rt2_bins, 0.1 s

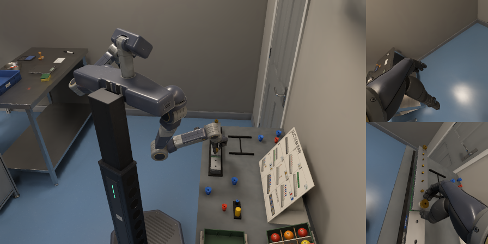R 353 -303 936, 0 -1 -100, 99 15 0, 33, tips 14 23 124, 24 71 125, 6 71 125, -10 40 66, -22 39 60. L 426 449 1185, 0 0 -100, -82 -57 0, 96, tips 15 12 123, 21 -106 124, 4 -106 125, -13 -107 122, -28 -104 102. Base. Camera -813 -926 2023, 67 49 -56, 58 -81 -2

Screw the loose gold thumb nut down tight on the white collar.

0 128 129 128 128 128 128 167 128 128 128 128 128 128 128 128 128 128 128 128 128 128 128 128 129 128 128 128 128 0 128 128 128 128 128 128 128 128 128 128 128 128 128 128 128 128 128 128
